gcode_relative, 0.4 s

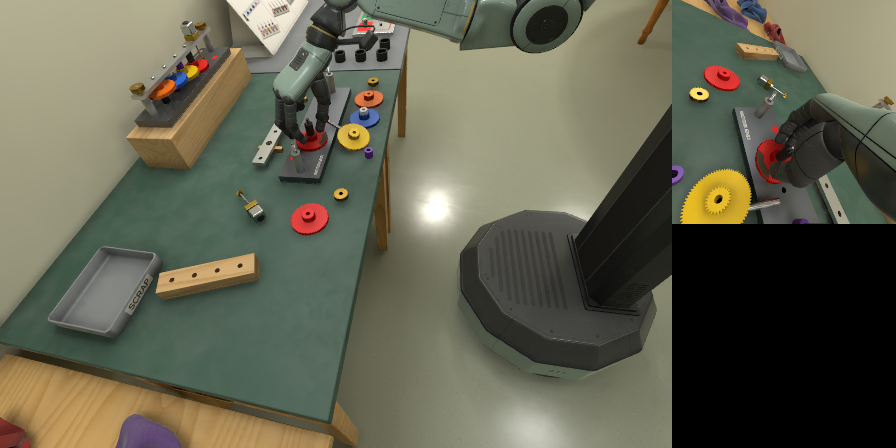R 694 92 873, 3 4 -100, 72 69 5, 29, tips 19 32 149, 31 80 150, 8 80 150, -14 49 80. Base. Camera 450 665 1310, 24 -58 -78, -97 -20 -15

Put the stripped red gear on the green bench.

G91 G1 X0.8 Y-2.1 Z-2.3 A0.0 B0.0 C0.0 S26.2
M100 (thumb) -0.5 2.6 0.8
M100 (index) -0.2 -1.3 0.3
M100 (middle) 0.5 -1.7 -0.7
